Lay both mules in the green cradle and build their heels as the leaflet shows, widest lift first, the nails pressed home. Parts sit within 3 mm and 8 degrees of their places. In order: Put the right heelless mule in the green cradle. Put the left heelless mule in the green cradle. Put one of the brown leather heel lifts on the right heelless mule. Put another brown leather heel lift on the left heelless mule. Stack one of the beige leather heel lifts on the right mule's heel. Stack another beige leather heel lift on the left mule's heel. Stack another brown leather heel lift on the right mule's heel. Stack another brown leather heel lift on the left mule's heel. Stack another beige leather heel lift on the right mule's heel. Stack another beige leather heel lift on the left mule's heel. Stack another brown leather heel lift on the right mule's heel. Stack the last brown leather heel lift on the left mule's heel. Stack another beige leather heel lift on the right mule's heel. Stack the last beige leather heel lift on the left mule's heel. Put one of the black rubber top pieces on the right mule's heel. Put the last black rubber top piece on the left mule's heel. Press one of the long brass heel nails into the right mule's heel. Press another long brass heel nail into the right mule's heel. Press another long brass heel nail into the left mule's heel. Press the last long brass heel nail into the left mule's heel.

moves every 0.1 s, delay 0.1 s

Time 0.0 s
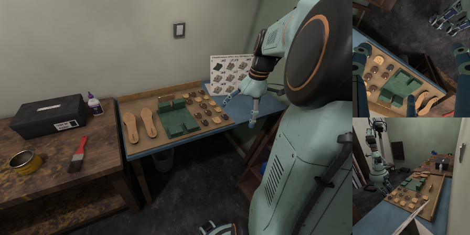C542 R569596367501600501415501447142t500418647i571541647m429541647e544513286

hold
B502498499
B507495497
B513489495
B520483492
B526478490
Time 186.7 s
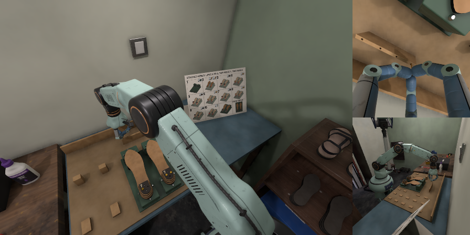C542 R431643375500600500416500446003t500492632i509503633m490506632e491552315

R524476462m505496496
R527485456i493498495m506496496
R528492454i492498495
R528498455m506496495
R529500454
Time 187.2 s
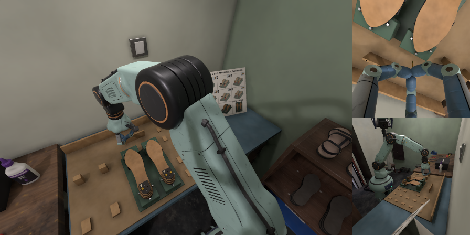C542 R443634356499600501416500446003t500492632i509503632m489506632e501533304

R529501453
R529502454
R529502454
R528502455
R527502456
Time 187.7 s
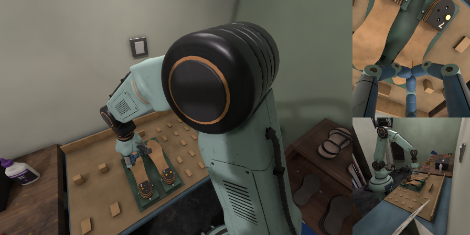C542 R461634329499600501416500446003t500492632i509503632m489506632e517518286

R527501458i492499495m506495495
R522501465
R516501475
R508501486
hold
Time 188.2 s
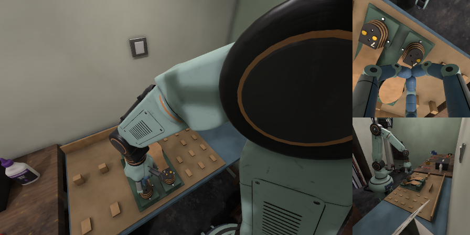C542 R472635311499600501416500446003t500492632i509503632m489506632e526513278

R500500500
hold
Rm506494495
hold
hold
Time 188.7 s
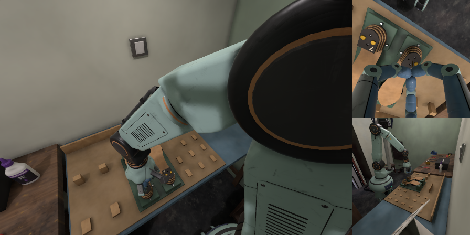C542 R473635310500600500416500446003t500492632i509503632m489505632e527513278

R502503505
R504505508
R503504506
R500503502
R499503500
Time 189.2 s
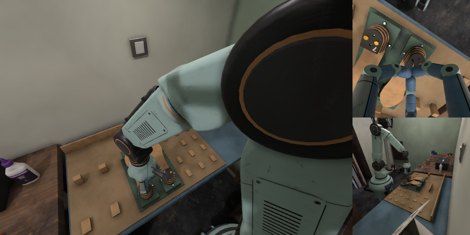C542 R474637312500600500416500446003t500492632i509503632m489505632e526513279

R499503501
R499504501
R499504500m506493494
hold
R500501500
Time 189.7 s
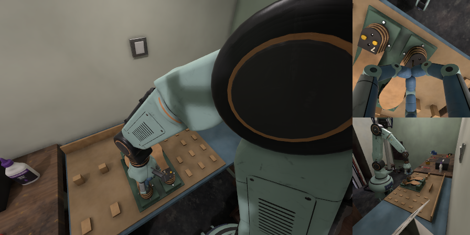C542 R473639312500600500416500446004t500492632i509503632m489505632e524514280

hold
hold
R500508499
R500515497
R500518498
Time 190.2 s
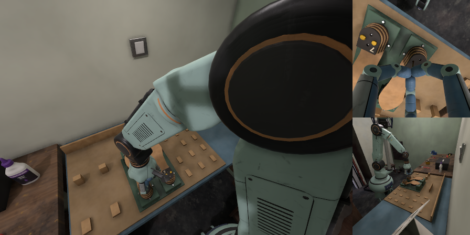C542 R473641312500600500416500446003t500492632i508503632m489504632e522515281

R500518499i495498497m505500498
R500514500t500502499i496498498
R500509500
R500505500t500502502i499498502m502501503
R500504500
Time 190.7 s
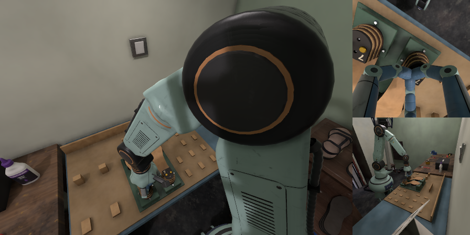C542 R473647312500600500416500446000t500494630i505504630m492502629e519516284

hold
Rm504500502
Rt500492501i507503501m496504501
Rt500484500i517509501m485510501
Rt500478502i520511501m481512501
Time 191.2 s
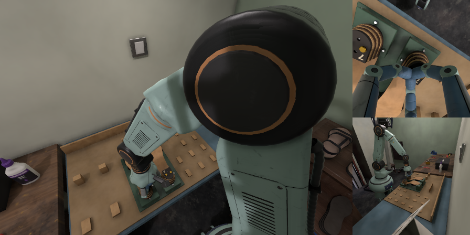C542 R473647312500600500416500446005t500490630i508505630m489506632e519516284

Rt500477504i521511503
Rt500488502i513507501m490506501
Ri507504502
R500500500t500500499m497502502
R501493501i501500502
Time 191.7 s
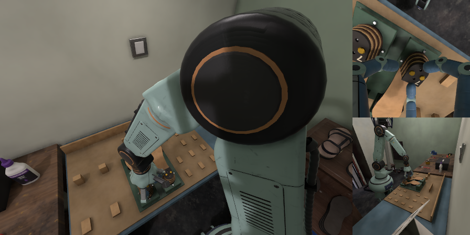C542 R473648312500600500416500446046t500469634i527516632m474515631e518517284

R501486501500501500500t500501499
R502481502500506500500i499499500
R503479504500511500500m501500500
R504476507500514499500
R505475508500515499500
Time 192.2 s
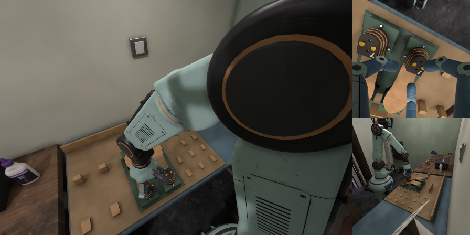C542 R474638314500600500409500458045t500469633i527515633m474515633e525514280

R506475508500515500500
R505477507500514500500
R504481506500512500500
R503487504500508500500
R501493502500504499500
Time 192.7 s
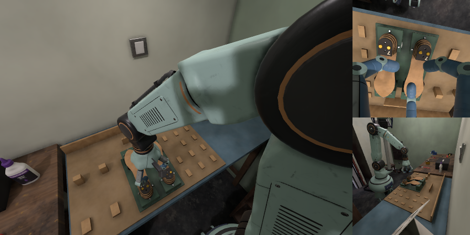C542 R477627317499600500402499481045t500469633i527515633m474515633e532511275

R500498501
R500500500500500500500
hold
hold
hold
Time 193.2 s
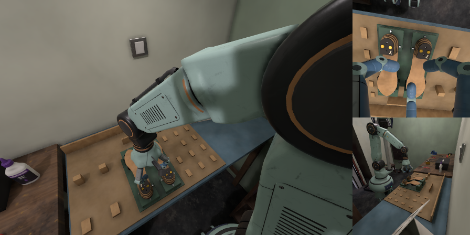C542 R477626317500600500402500482045t500469633i527515633m474515633e532511275

hold
hold
hold
hold
hold
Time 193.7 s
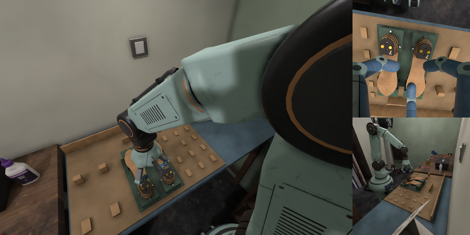C542 R477626317500600500402500482045t500469633i527515633m474515633e532511275

hold
hold
hold
hold
hold
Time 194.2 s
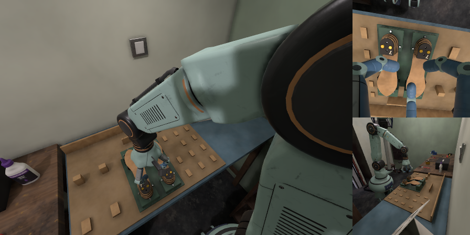C542 R477626317500600500402500482045t500469633i527515633m474515633e533511275

done
